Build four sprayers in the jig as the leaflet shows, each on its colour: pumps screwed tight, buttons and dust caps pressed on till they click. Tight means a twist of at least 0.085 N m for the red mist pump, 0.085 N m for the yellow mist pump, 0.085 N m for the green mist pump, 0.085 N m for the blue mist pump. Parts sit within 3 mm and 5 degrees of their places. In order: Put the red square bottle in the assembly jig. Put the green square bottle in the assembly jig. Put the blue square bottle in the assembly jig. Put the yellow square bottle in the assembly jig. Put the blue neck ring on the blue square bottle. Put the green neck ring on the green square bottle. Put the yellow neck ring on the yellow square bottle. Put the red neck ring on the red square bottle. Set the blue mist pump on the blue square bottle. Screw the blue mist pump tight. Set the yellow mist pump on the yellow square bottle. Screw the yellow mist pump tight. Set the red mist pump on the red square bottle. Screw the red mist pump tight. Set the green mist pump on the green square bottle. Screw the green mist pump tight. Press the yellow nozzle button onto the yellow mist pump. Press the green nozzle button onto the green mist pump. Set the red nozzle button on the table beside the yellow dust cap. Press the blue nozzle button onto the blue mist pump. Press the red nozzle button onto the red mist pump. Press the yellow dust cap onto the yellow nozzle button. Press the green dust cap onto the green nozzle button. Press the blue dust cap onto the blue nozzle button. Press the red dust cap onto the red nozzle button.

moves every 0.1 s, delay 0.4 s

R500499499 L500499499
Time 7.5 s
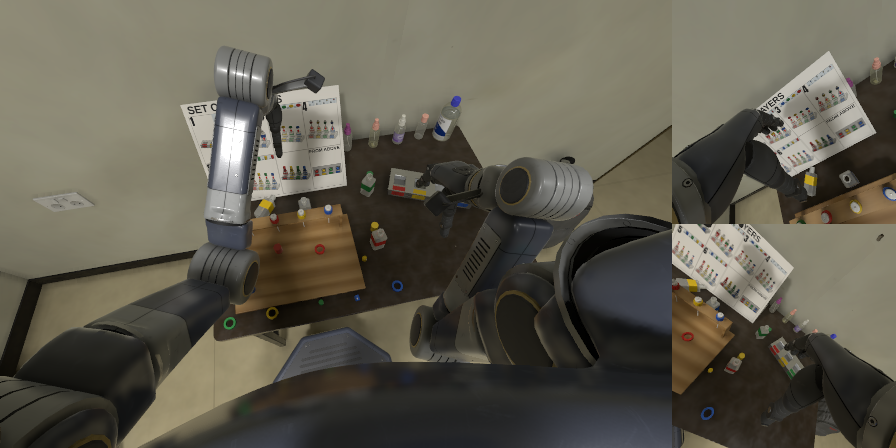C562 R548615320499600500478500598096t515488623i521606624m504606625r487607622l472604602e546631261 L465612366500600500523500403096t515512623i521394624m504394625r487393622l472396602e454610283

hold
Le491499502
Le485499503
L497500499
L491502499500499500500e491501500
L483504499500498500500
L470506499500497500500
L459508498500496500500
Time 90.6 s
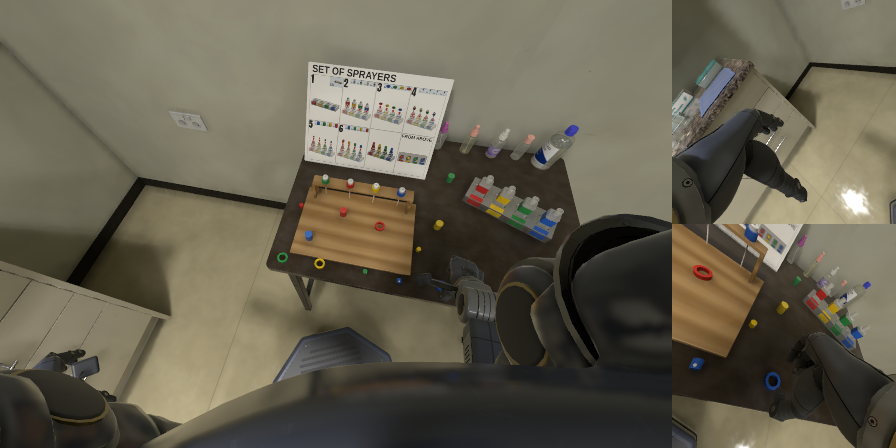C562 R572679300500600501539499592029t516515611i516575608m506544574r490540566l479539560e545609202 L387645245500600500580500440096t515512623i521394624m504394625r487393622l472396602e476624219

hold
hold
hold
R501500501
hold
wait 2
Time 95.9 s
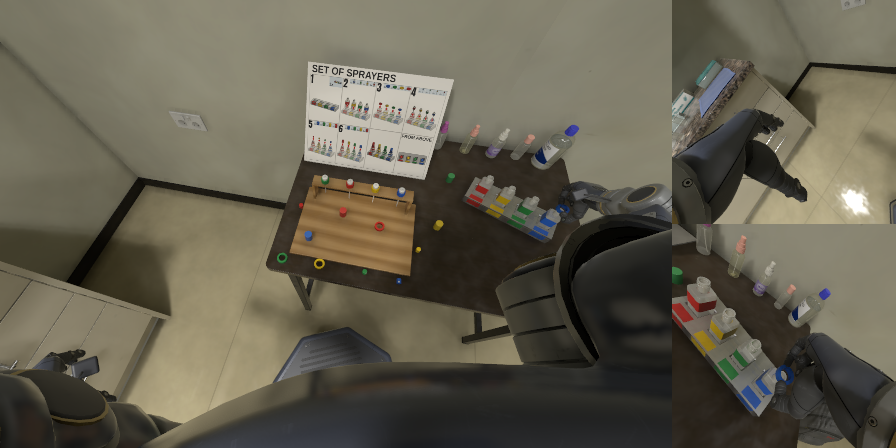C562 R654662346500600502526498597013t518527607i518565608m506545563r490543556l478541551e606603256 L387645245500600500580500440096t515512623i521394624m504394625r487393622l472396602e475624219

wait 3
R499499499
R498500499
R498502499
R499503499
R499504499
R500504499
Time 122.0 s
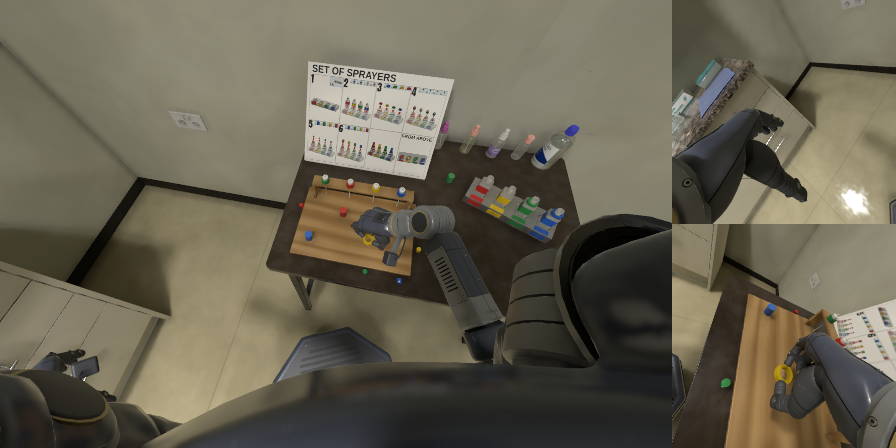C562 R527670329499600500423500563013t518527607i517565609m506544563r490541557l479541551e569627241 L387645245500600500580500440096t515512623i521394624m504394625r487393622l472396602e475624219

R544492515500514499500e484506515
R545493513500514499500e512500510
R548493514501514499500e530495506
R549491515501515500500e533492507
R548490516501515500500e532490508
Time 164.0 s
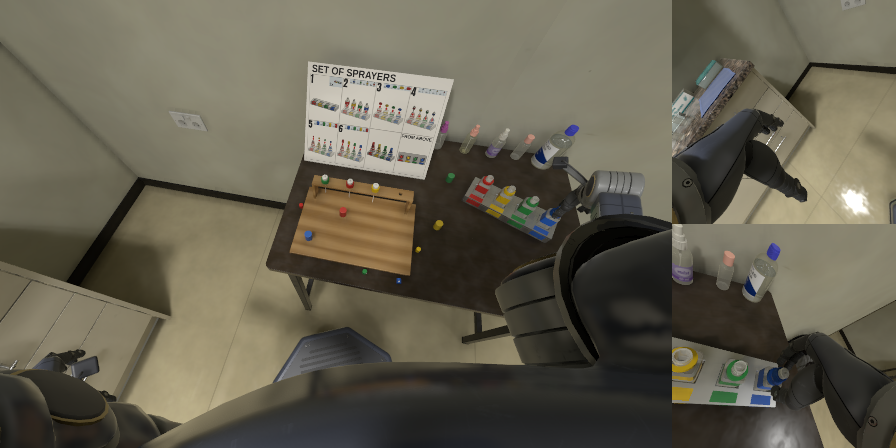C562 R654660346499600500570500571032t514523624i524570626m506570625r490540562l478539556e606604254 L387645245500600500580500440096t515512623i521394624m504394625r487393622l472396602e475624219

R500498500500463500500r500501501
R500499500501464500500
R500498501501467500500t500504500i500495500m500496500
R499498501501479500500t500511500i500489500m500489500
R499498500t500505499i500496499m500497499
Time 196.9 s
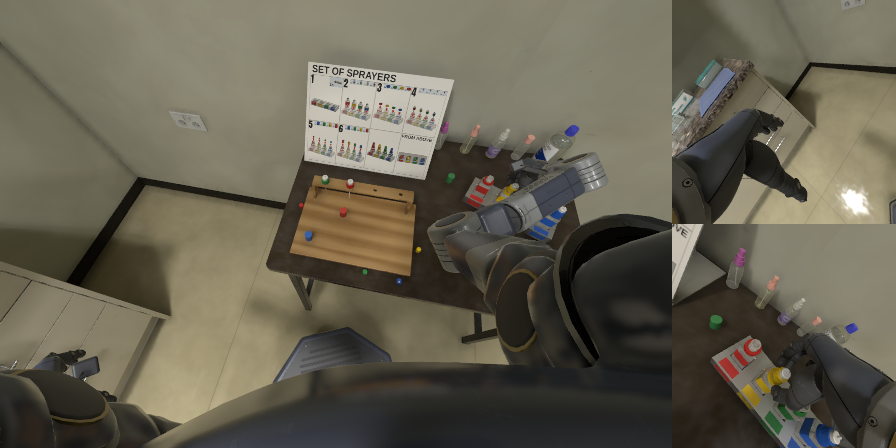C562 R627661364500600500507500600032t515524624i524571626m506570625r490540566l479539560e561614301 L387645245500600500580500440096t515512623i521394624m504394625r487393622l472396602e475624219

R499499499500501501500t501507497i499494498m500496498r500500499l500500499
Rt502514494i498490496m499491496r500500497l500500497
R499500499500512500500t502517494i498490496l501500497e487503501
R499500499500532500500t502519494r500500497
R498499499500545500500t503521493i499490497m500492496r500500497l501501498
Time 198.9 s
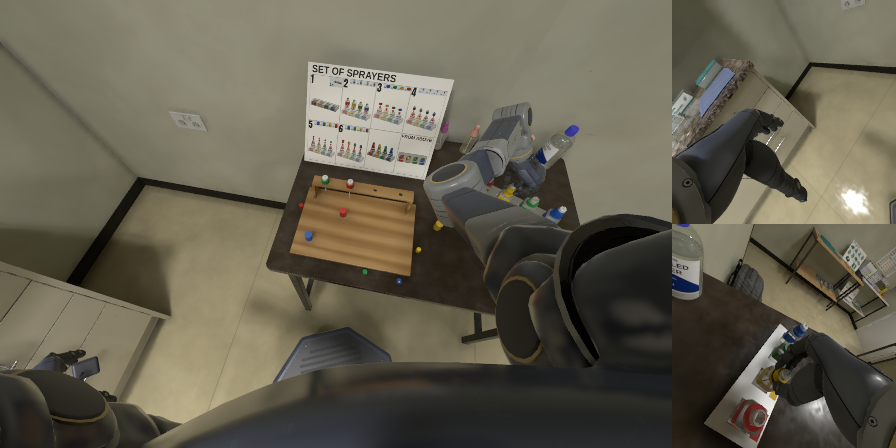C562 R626661364501600501584499445015t514531624i524561625m506561625r490542557l478541551e555597317 L387645244500600500580500440096t515512623i521394624m504394625r487393622l472396602e475624219

R500500499501471501500t500494500i500509500m500508500r500500502l500500501
R499500498500460500500t501495500m500508501r500501504l501497503e467527481
R499499498500456500500t501497500m501508501r500500505l501498504
R500498497500454499500i500501500l500499502e485527473
R501499498500454499500l500500502
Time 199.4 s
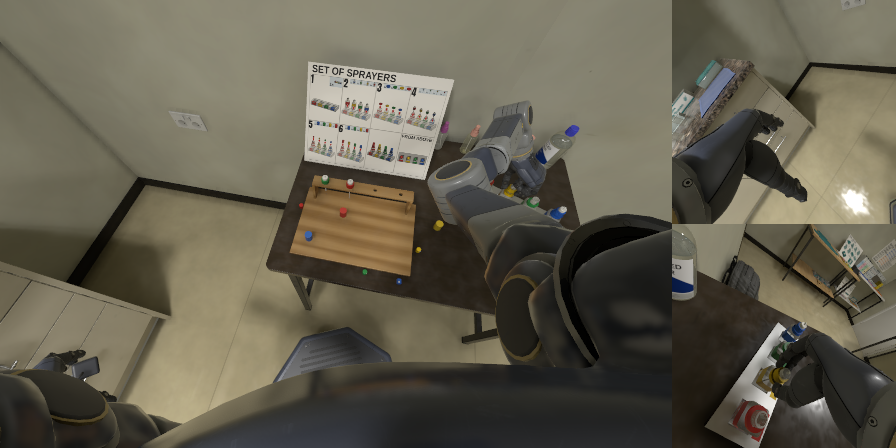C562 R627661364500600501592501462025t514526624i524567626m506566625r490541557l478541552e550602314 L387645244500600500580500440096t515512623i521394624m504394625r487393622l472396602e475624219

R501499499500455500500m500499500r500500502l500500502e505519479
R501499499500455500500m500497500
R501499499501455500500r500500502e522513484
R500500499501454501500r500500502l501500502
R500501499500453501500
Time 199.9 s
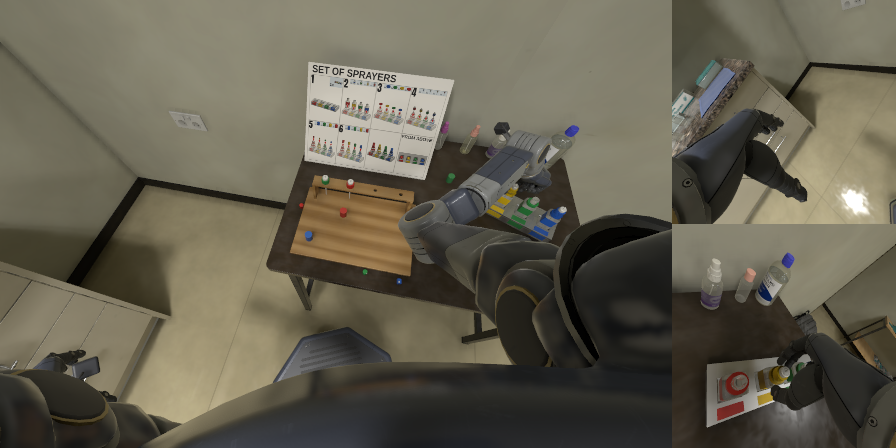C562 R627661364500600500589500545034t515523624i524571625m507573625r490541562l478539556e544615302 L387645244500600500580500440096t515512623i521394624m504394625r487393622l472396602e476624219

R500500500500452501500r500500502
R500500499500452501500t500501500i500498500m500498500r500499501l500500501
R500499498501466501500t500510500i500490500m500490500
R500499498501486501500t501504499i500498499m500498499
Rt500501500i500498500m500498500
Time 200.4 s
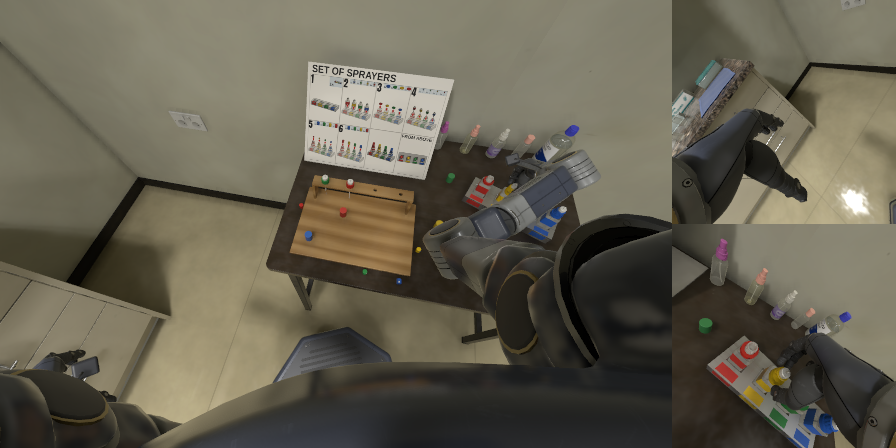C562 R627661364500600500522500598032t515523624i524571625m507570625r490541565l479539559e559616299 L387645245500600500580500440096t515512623i521394624m504394625r487393622l472396602e475624219

Rt500504500i500495500m500495500
Rt500502500i500496500m500496500
R499499499500501500500t500504500i500495500m500494500
Rt500504499m500498499
Rt501512497i499495499m499494498r500501498l500500498
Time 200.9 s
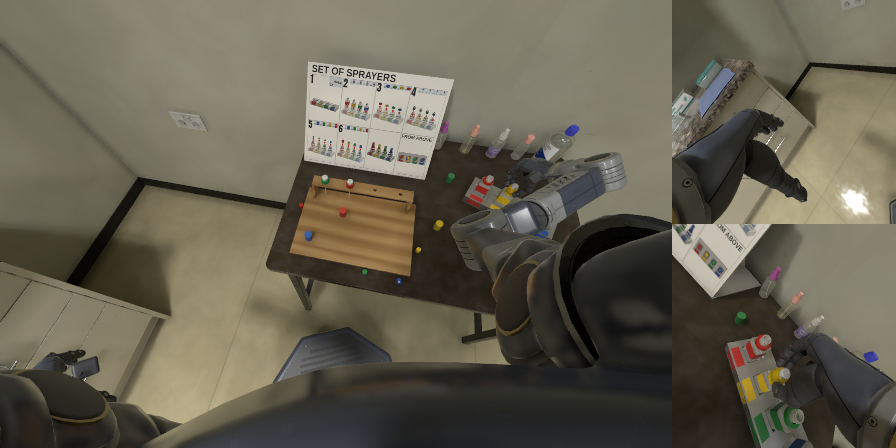C562 R627661364499600500492500600022t515528624i524565626m507565625r490540566l479539560e567613301 L387645245500600500580500440096t515512623i521394624m504394625r487393622l472396602e475624219

Rt502520494i498491497m499491496r500500497
Rt502521492i498490496m499490495l501500497
Rt502521493i498489496m500488495r500500497l501501497
R500499499500501500500r500500497
R499499499500515500500l500500498
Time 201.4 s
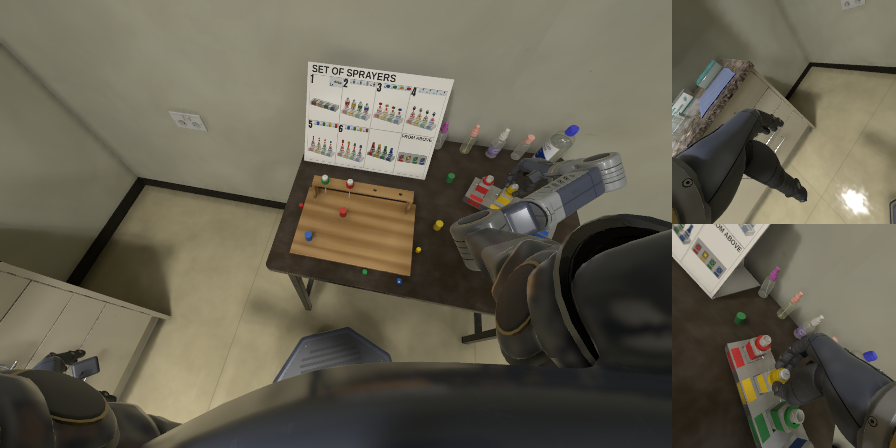C562 R627661364499600500492500600016t515531624i524561626m506562626r490540564l479539558e566613300 L387645245500600500580500440096t515512623i521394624m504394625r487393622l472396602e475624219

R498499499500535500500r499500497l500500498
R498499498500546500500
R499499498500549500500r500501497l500501498
R499499499500548500500e470501501
R499500499499546500500
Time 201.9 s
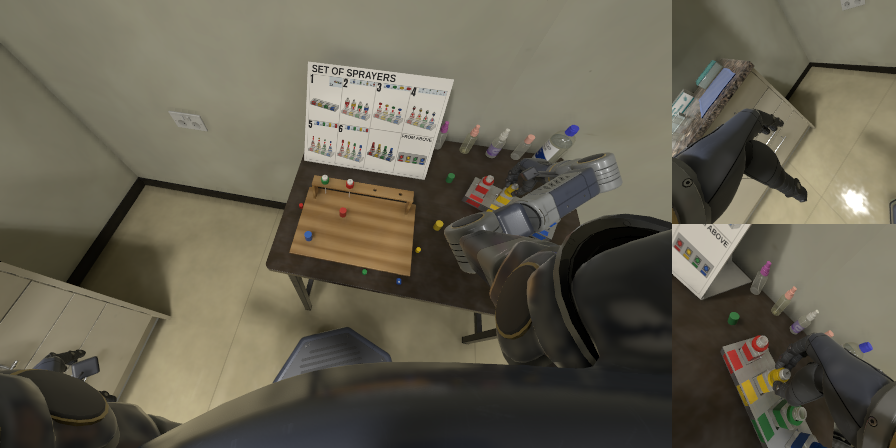C562 R627661364499600500518500598015t514531624i524561625m507562626r490540560l479540555e560616298 L387645244500600500580500440096t515512623i521394624m504394625r487393622l472396602e475624219

R499500499499545500500t505521493m498486494r500501498l500501498
R499499499499545500500
R498500499499545500500
R498500500499547500500t506521493i499491497r499501499
R499500500499548500500
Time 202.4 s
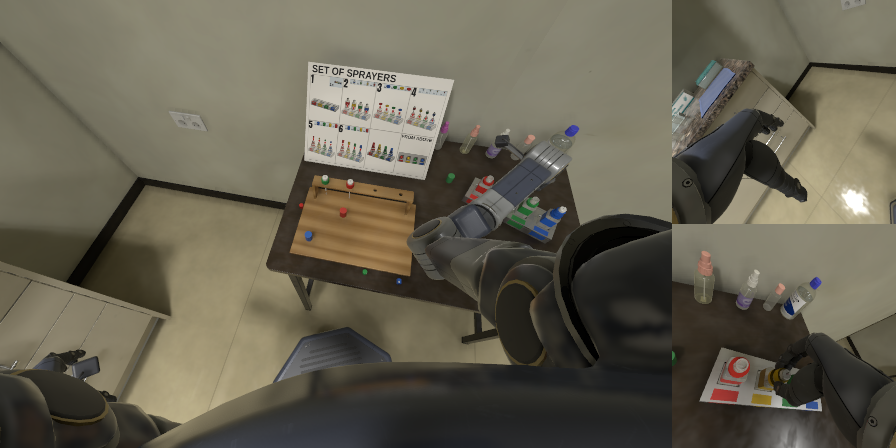C562 R627661364499600501588500547015t513531624i524560625m507562626r491541557l479541552e546617300 L387645245500600500580500440096t515512623i521394624m504394625r487393622l472396602e476624219

R500500500499544500500
R499500500499540500500t504518494i498492497m500489495r500501500
R499499500499526501500t501508498i499497499m500495498
R499499499500509501500t500499500i500501500m500500499r500499500
Rt500498500i500502500m500501500r500499500
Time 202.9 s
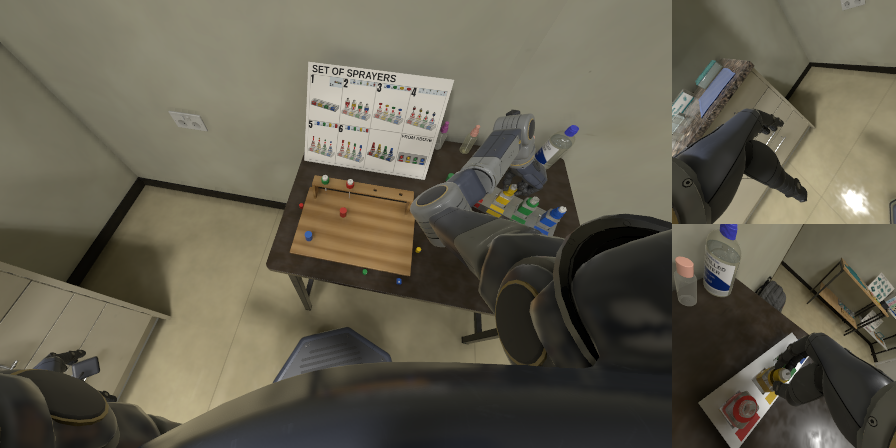C562 R627661364501600501593500463015t515531624i525560625m506562626r490542556l478541551e551604313 L387645244500600500580500440096t515512623i521394624m504394625r487393622l472396602e476624219

R498499499500498500500t500497500i500503500m500503500
R499499499500485501500t500496500i500504500m500504500
R499500499500469501500t501493500i500508500m500508500r500500503l500499503
R499499498500459500500t501495500m500506499r500499503
R500498498500454499500i499504500m500503499r500499507l501498506e475528474
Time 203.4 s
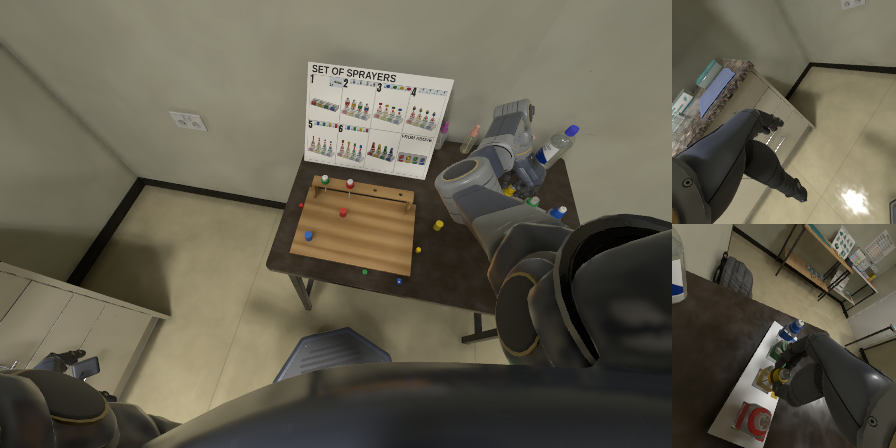C562 R627661364501600501583499444020t514529624i524563625m506564626r490542556l478541551e557598317 L387645244500600500580500440096t515512623i521394624m504394625r487393622l472396602e476624219

R500498498501452499500
R500499497500453500500r500500503l500500503
R501499498500455500500r500500502l500500502
R501500499501455500500r500500502l500500502
R501500499501455500500t500501500e524510485
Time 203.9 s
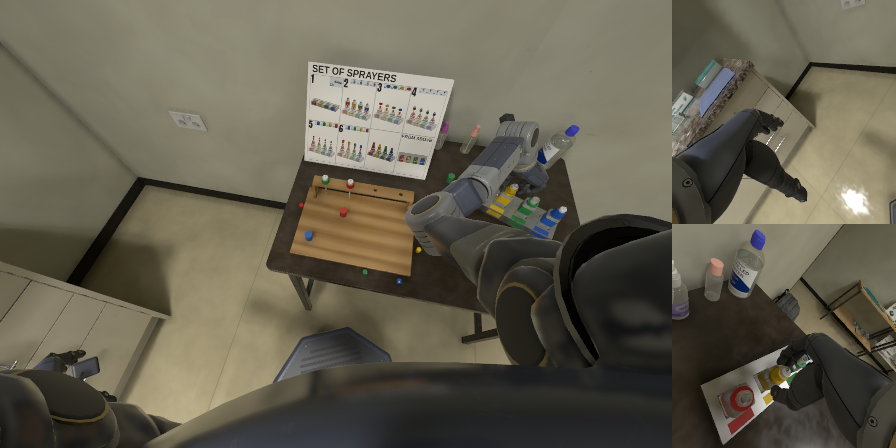C562 R627661364500600501599500517032t515523624i524570625m506571625r490540562l479539556e545613304 L387645244500600500580500440096t515512623i521394624m504394625r487393622l472396602e476624219

R500500499500454500500r500500502
R500500499500453501500
R500500500500452501500
R500499499501454501500t500504500i500496500m500497500
R500498498501471501500t500511500i500489500m500489500
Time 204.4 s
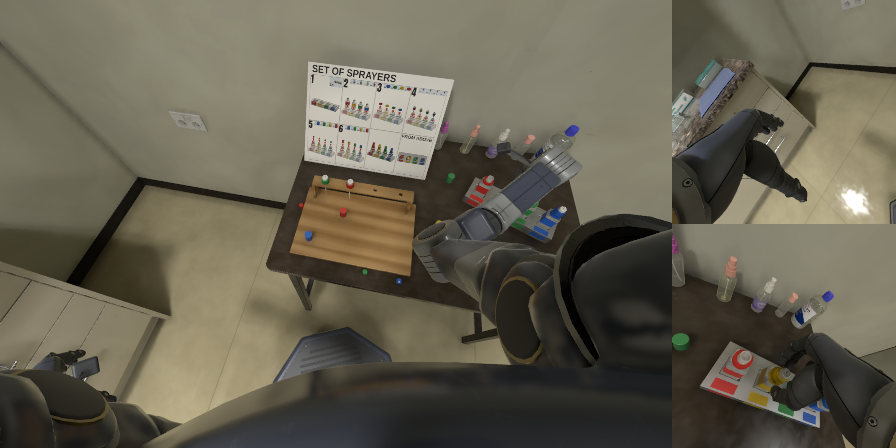C562 R627661364500600500551500586032t515523624i524570625m506570625r490540565l478539559e553619296 L387645245500600500580500440096t515512623i521394624m504394625r487393622l472396602e476624219

Rt500505500i500498500m500498500
R499499499t500501500i500498500m500499500
Rt500501500i500498500m500499500
R500499499500501500500t501510498i499493499m500493499r500500499l501500499
R500500498500505500500t502518495i499490497m500490497r500500497l501500497
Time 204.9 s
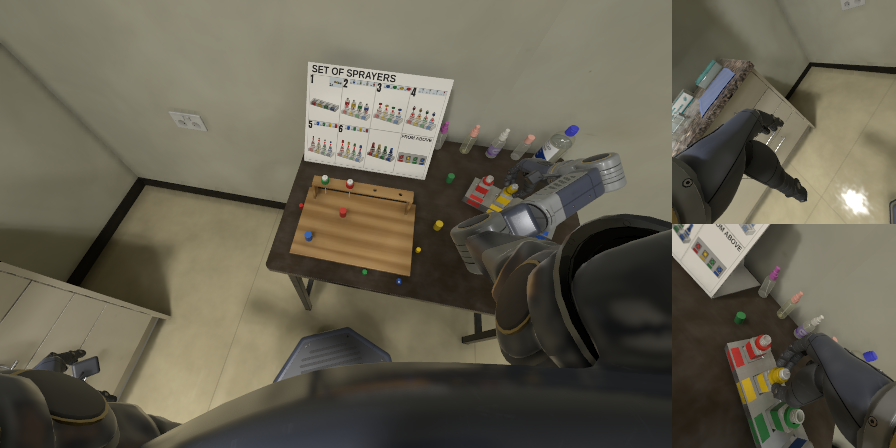C562 R627661364500600500491500600019t515530624i524563626m506564625r490540566l478539559e567614299 L387645245500600500580500440096t515512623i521394624m504394625r487393622l472396602e475624219

R499500499500522500500t500502500i500498500m500499500r500500501l500500501
R498500499500539500500t501509497i499495498m500496498r500500499l500500501
R498500498500546500500t501517494i499492497m500493497r500501498l500501498
R498500499500547500500t502521493i498490497m499490496r500500497l501500497
R499500499500547500500r500500497l501500497e472500503
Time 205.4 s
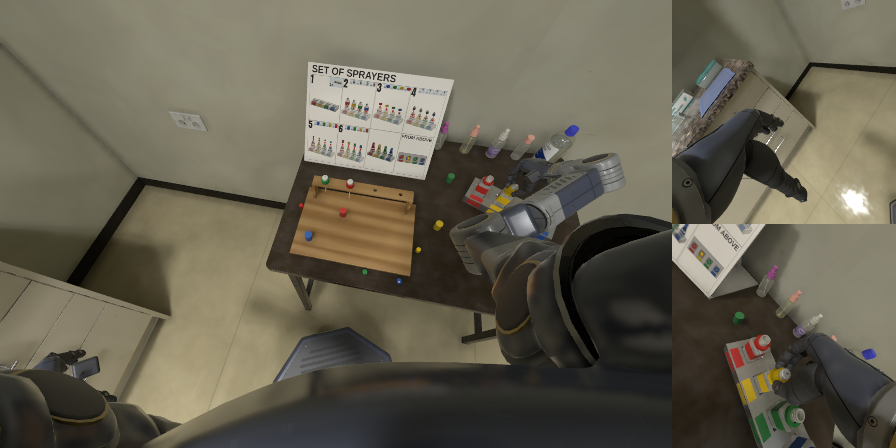C562 R627661364499600500506500600016t515531624i524562625m506563625r490540564l479539557e563616298 L387645245500600500580500440096t515512623i521394624m504394625r487393622l472396602e475624219

R500500499499546500500t503520493m499489496r500500497l500500498
R499500499499545500500t504519493l500500498
R499501499499546500500r500500497l500500498
R499501499499548500500r500501497l500501498
R499501499499549500500
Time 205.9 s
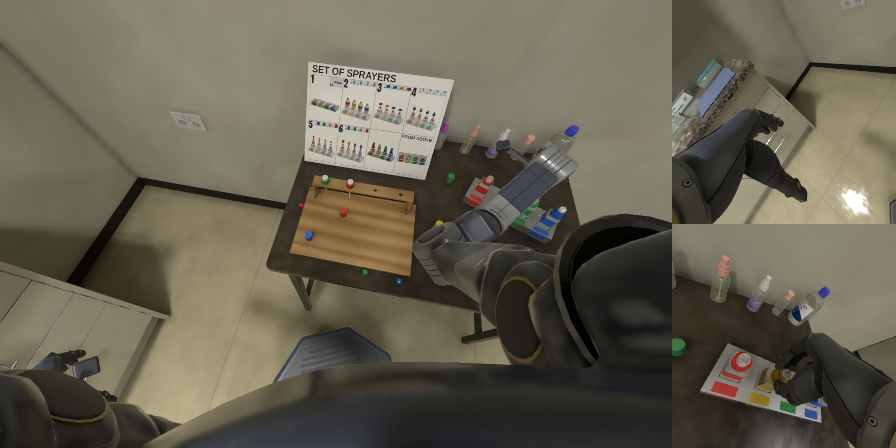C562 R627661364499600501581500559015t514533624i524561625m506564625r490540561l479540555e548618297 L387645245500600500580500440096t515512623i521394624m504394625r487393622l472396602e476624219

R500501499499547500500
R500501499499543500500i498490496r499501498l500501498
R499501499499536500500
R499501498499521501500
R499500498500507501500
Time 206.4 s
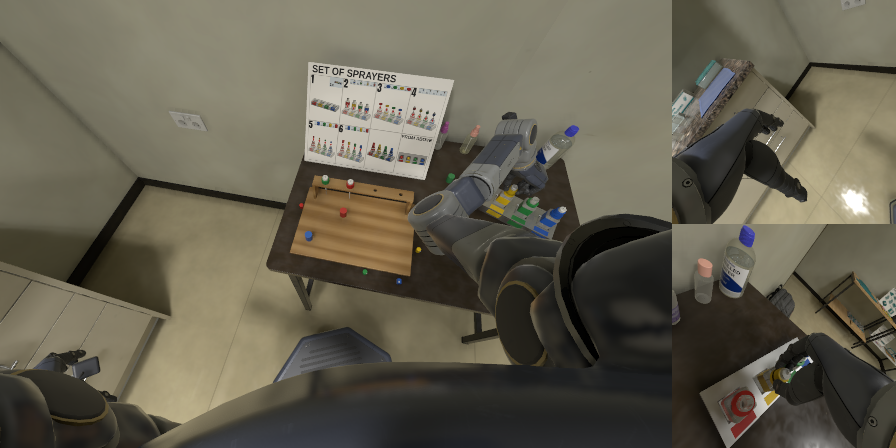C562 R627661365501600501596500474015t515533624i524561625m506564625r490542558l478541553e550607311 L387646244500600500580500440096t515512623i521394624m504394625r487393622l472396602e476624219

hold
hold
hold
hold
Rt501514496i499494498m500493498r500501500
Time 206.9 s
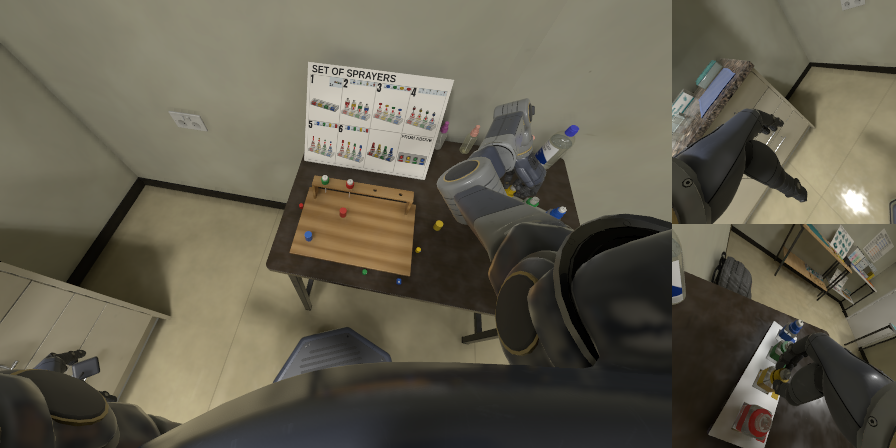C562 R627661364501600501582499442015t515532624i523561625m506563625r490542556l478542551e558598316 L387645244500600500580500440096t515512623i521394624m504394625r487393622l472396602e476624219

R499500499500499500500t500504499i500498499m500498499r500501500
Rt500499500i500501500m500501500r500499500
R499500499500496501500t500498500i500502500m500502500r500499500
R499501499500482501500t500497500i500503500m500503500
R499501499500468500500t500495500i500504500m500505500l500500501
R498500498500459500500t500494500i500507500m500508501r500498503l500499501
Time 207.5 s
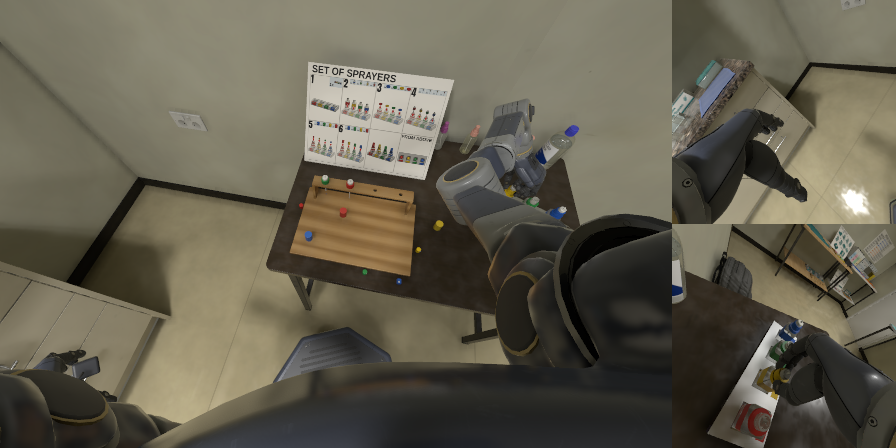C562 R627661364501600501582499443017t515531624i524562625m506564625r490543556l478542551e558598316 L387645244500600500580500440096t515512623i521394624m504394625r487393622l472396602e476624219

R499500498500453500500i500506500m501509501r500499506l501498505
R500500498501452500500i500505500m501508502r500499505l501499504e485524474
R502498498501454499500i500501500m500500501
R502498498501455499500m500497500r500500502l501498503
R502498498501455500500r500500502l501498503e516513482
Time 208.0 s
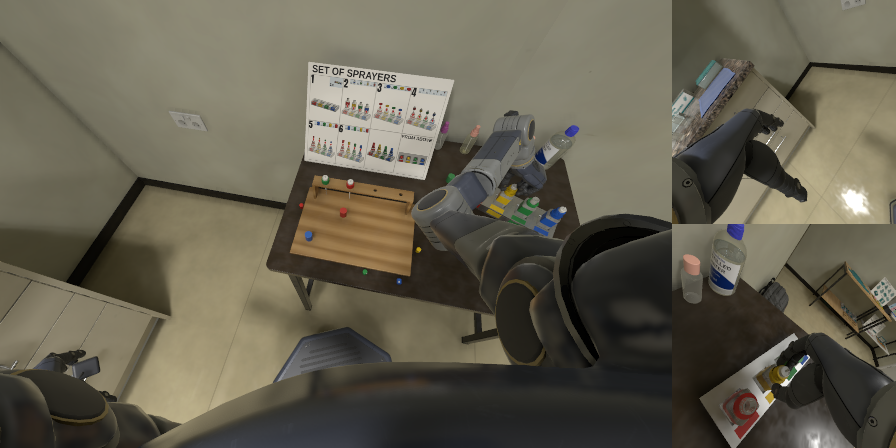C562 R627662364499600500600501501031t515525624i524570625m506571625r490540559l478540553e547612306 L387646244500600500580500440096t515512623i521394624m504394625r487393622l472396602e476624219

R500498499501454500500i500499500r500500502
R500499499500454500500r500500502
R500499499501453500500r500500502l500501501
R500499500501451501500r500500502
R501498499501455501500t500504500i500496500m500495500l500501501
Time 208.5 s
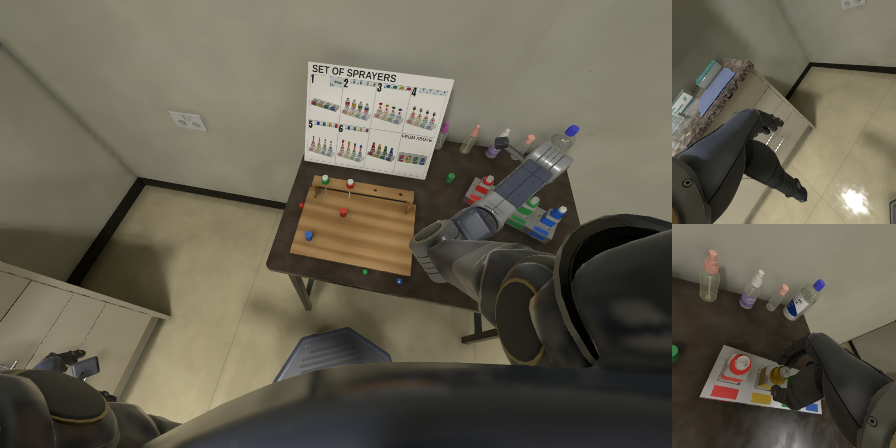C562 R627661364499600500564500577032t515524624i524571625m506571625r490540564l479538558e551619296 L387645245500600500580500440096t515512623i521394624m504394625r487393622l472396602e475624219

R501498499501474500500t500511500i500489500m500488500
Rt500506500i500494500m500494500
Rt501506499m500498499r500500499
Rt501507498i499500499m500499498r500500498l500500498
R500499499500501501500t501509498i499497499m500495498r500500497
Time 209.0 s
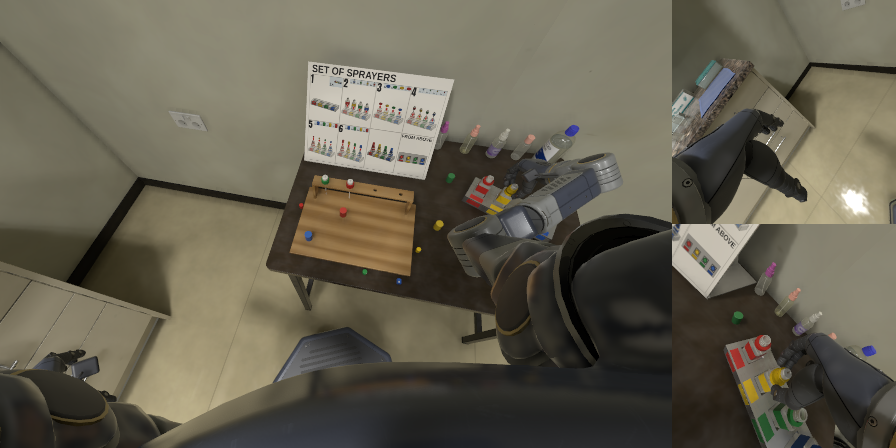C562 R627662364500600500492500600024t515527624i524567625m506566625r490540566l479539559e567614299 L387645245500600500580500440096t515512623i521394624m504394625r487393622l472396602e475624219

R501499499500505501500t500509498i499495499r500500497l500500497
R500499499500518500500t500509498i500494499m499494499r500500497
R498499499500530499500t501510497m499493498l501501498
R498498499500535499500t502512496i499494498m499492497r500501498l501501498
R499498499500536500500t503514496i499494498m500492497r500501498l501501498
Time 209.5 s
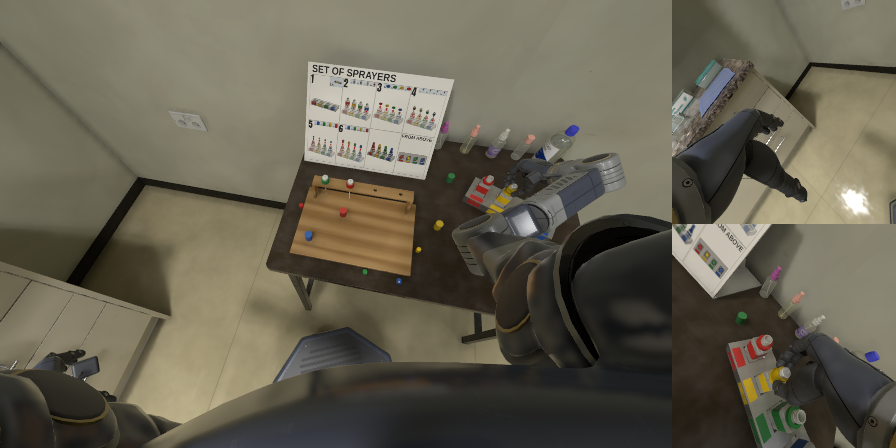C562 R627661364499600500495500600017t515532624i523564625m507564625r490540563l479539557e567614299 L387645245500600500580500440096t515512623i521394624m504394625r487393622l472396602e475624219

R499499499500536500500t503514496i499494498m500491497r500501497l500500498
R499500499500532500500t503516495i499494498l500500498
R499499499500519500500t503517495i499493498m500490496r500501498
Rt503518494r500501498l500501498
R500499499t503516495
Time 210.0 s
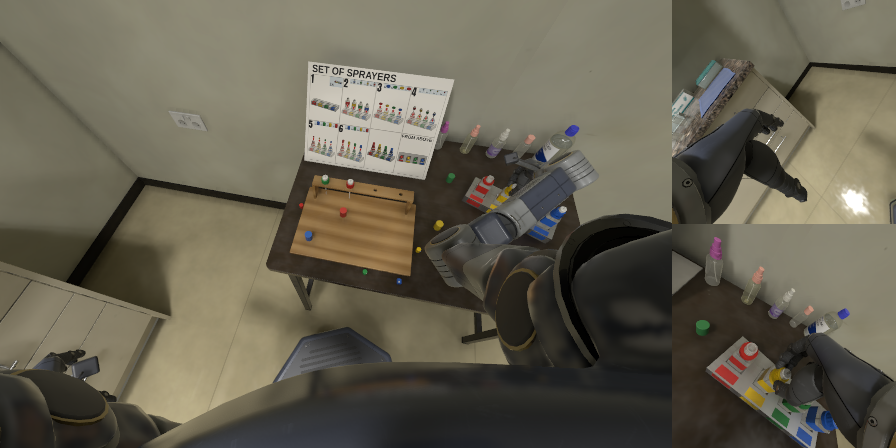C562 R627661364499600501555500583016t514532624i524562625m506564625r490541560l479540554e554620295 L387645245500600500580500440096t515512623i521394624m504394625r487393622l472396602e476624219

Rt503513496i498494498m499491497
R499499499500502500500r499501499l500501499
R499499499500508500500
R499500499500514500500m500492497
R499500499500516500500
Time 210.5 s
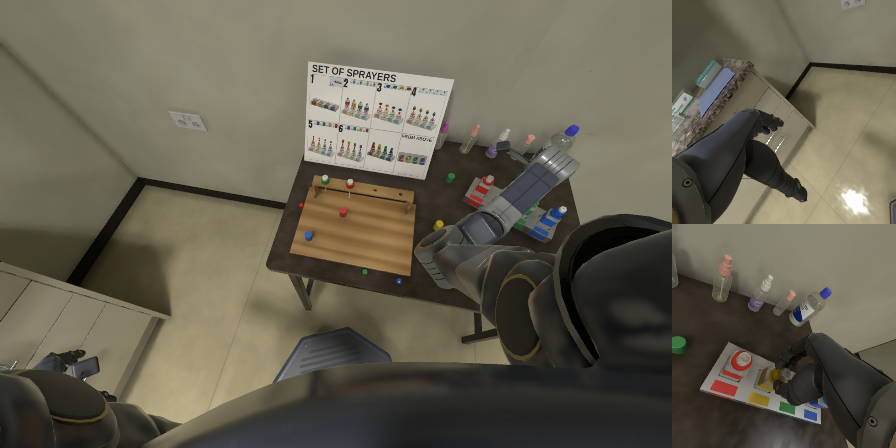C562 R627661364499600501568500573015t514532624i524562625m506563625r490542557l478541552e551620295 L387645244500600500580500440096t515512623i521394624m504394625r487393622l472396602e475624219

R499499499500517500500
R499499499500517500500
R499500499500517500500
R499500499500517500500
R499499499500516500500t504515495m500490496r500501499
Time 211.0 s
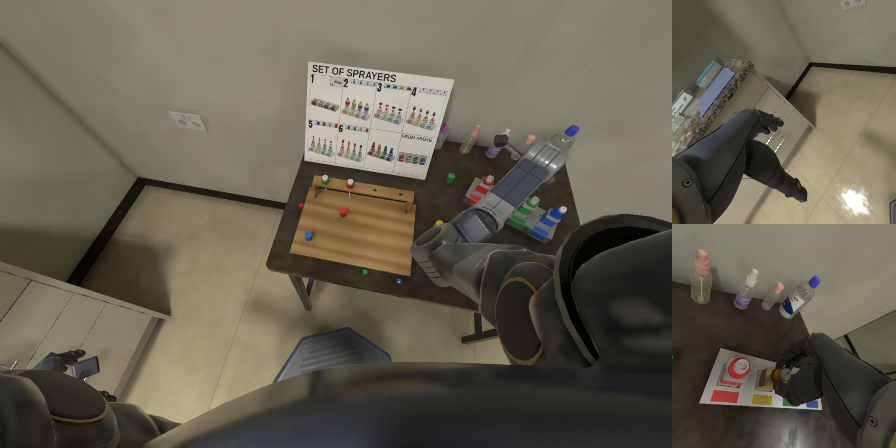C562 R627661364500600501584499554016t515532624i523562625m506563625r490543556l478542551e549619296 L387645245500600500580500440096t515512623i521394624m504394625r487393622l472396602e475624219

R499499499499512500500t505517494i499492497m500489495
R499499499500507501500t506519493i499491497m499487494
R500499499500499500500
hold
Rt507519494
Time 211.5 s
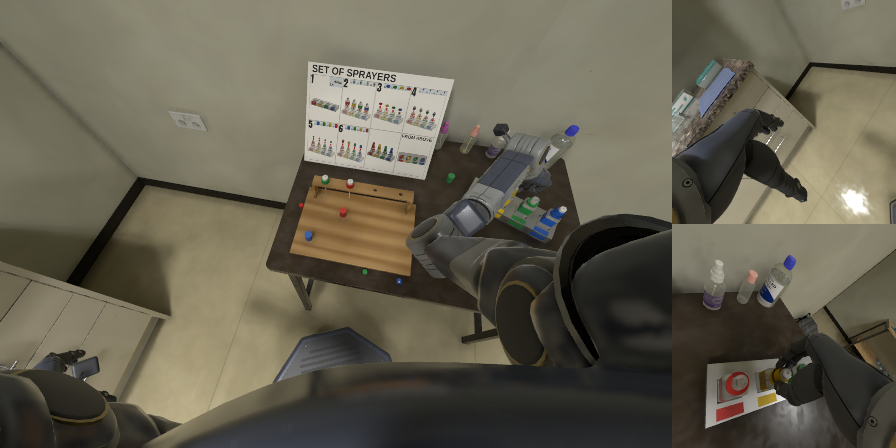C562 R627661364501600501596499528015t512533624i523562625m507564625r490543556l478542551e547617299 L387645244500600500580500440096t515512623i521394624m504394625r487393622l472396602e475624219

hold
hold
R499498498501500501500t506514495i498494498m500490496
R499498498501499501500t502505499i499498500m500497499
R499498499500499501500t500499500i500501500m500501500
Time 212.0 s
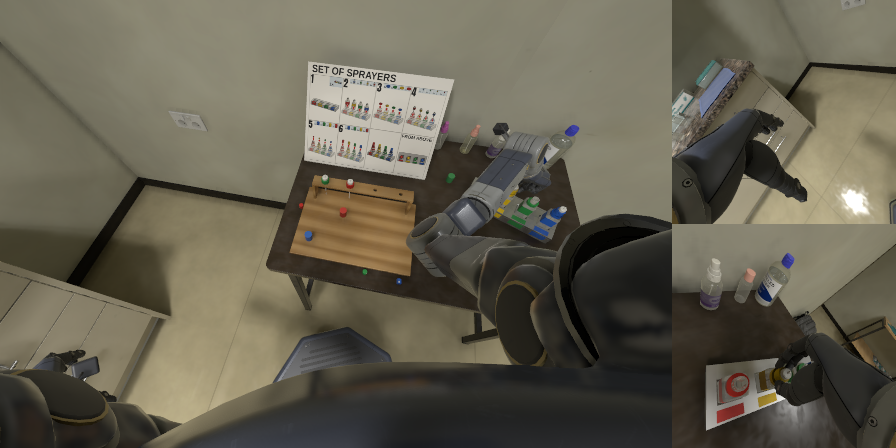C562 R627661364501600501596499529015t512533624i524561625m506564625r490543556l478542551e547617299 L387645244500600500580500440096t515512623i521394624m504394625r487393622l472396602e475624219

R499498499500497501500t500498500i500502500m500502500
R500499499500487500500t500497500i500503500m500504500
R500499499500478500500t503503500i499500500m501499500r500497510l501497509
R500499499500484500500t503509499i499496500m500495499r500497508l501497507
Rt503511498i499494499m500493498r500499503l501499503
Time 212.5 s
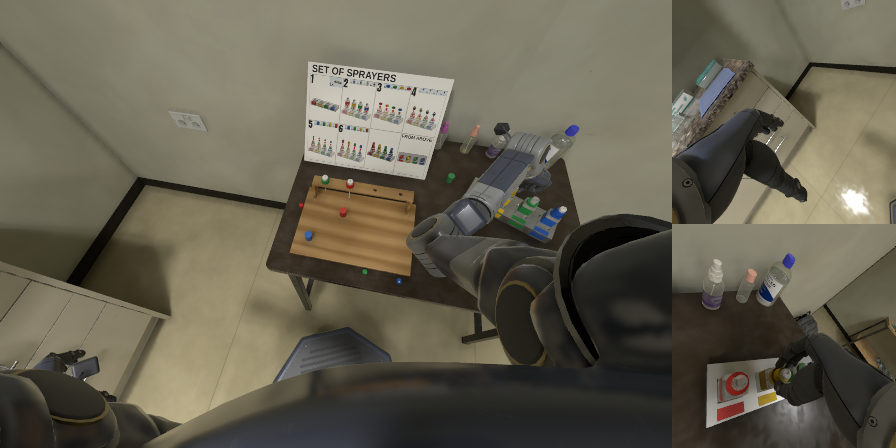C562 R627661364499600501595500532018t512531624i524563625m506565625r490543556l478542551e547617299 L387645244500600500580500440096t515512623i521394624m504394625r487393622l472396602e475624219

R500499499t502512497i499493499m500494498l501501498
Rt502513496i499493498m500494498
Rt501514495m500493497r500501497l500500498
R500499498500501500500l500500498
Rr500501497l500500498
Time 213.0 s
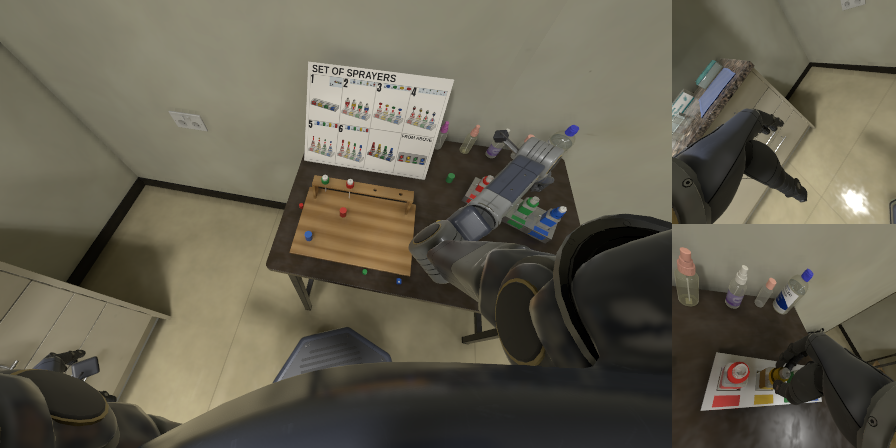C562 R627661364499600501586500551016t514533624i524563625m506565625r490541561l479540556e549619297 L387645245500600500580500440096t515512623i521394624m504394625r487393622l472396602e475624219

Rt501513496r500501497l500501498
hold
hold
R499499500501505500500i499493498l500501499
R499499500501509500500
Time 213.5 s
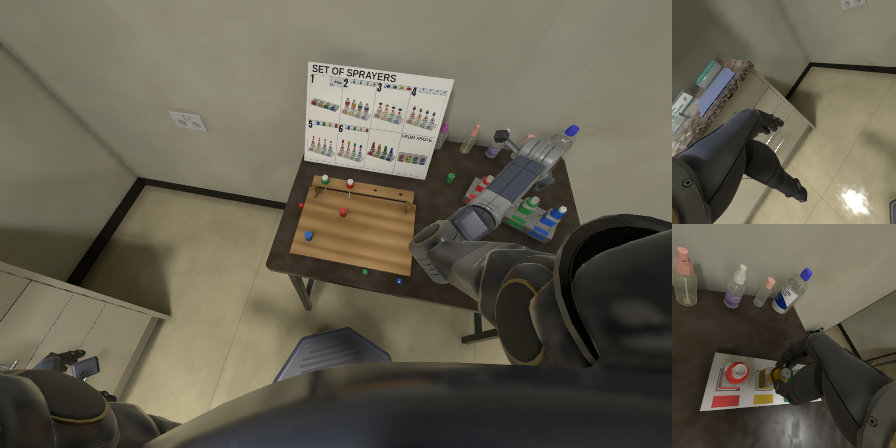C562 R627661364499600501586500550016t514533624i524563625m506565625r490542558l479540553e548619297 L387645244500600500580500440096t515512623i521394624m504394625r487393622l472396602e475624219

R500499499500510500500
R500499499500510500500
R499499499500510500500
R499499499500511500500
R499499499500511500500
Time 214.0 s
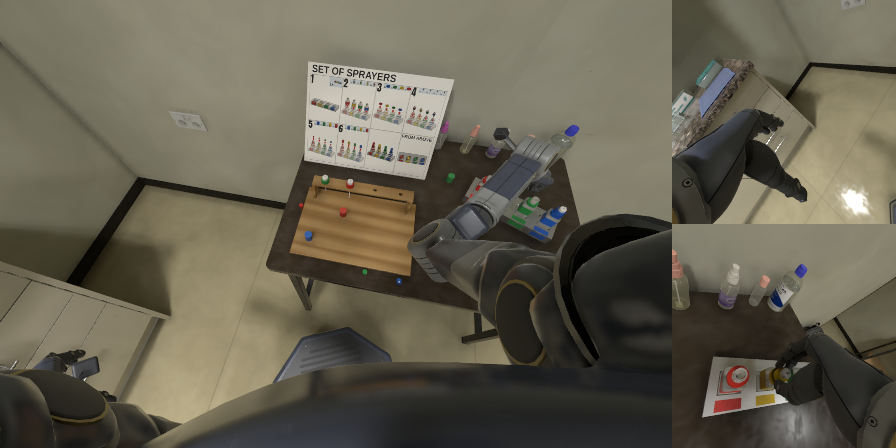C562 R627661364499600502591500541015t513533624i524563625m506565625r490543556l478542551e548618298 L387645244500600500580500440096t515512623i521394624m504394625r487393622l472396602e475624219

R500499499499510500500t505514496m500492497
R500500499499510500500t506516495i499493497m499490496
R500500499500510500500t507518494i498492497
R499499498500508500500t507519493i498492497m499489496
R500499498500505500500
